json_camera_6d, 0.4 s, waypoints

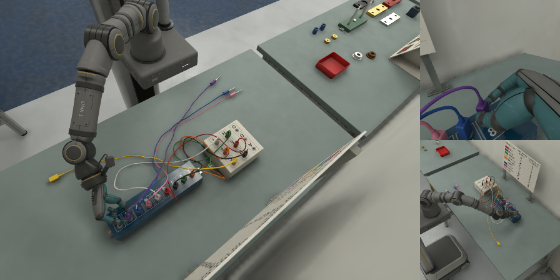R -236 214 617, 70 53 49, -25 82 -52, 5, tips 13 27 104, 13 52 105, 6 38 52. Base. Camera 747, 10 -48 -87
{"arm": {"position": [-0.236, 0.214, 0.617], "rotation": [0.670, -0.243, -0.702, -0.251, 0.815, -0.522], "gripper": 0.005, "thumb": [0.013, 0.027, 0.104], "index": [0.013, 0.052, 0.105], "middle": [0.006, 0.038, 0.052]}, "base": [0.000, 0.000, 0.000]}

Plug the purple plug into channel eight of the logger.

{"arm": {"position": [-0.237, 0.214, 0.619], "rotation": [0.670, -0.240, -0.702, -0.251, 0.817, -0.519], "gripper": 0.000, "thumb": [0.014, 0.035, 0.102], "index": [0.014, 0.045, 0.103], "middle": [0.006, 0.037, 0.053]}, "base": [0.000, 0.000, 0.000]}
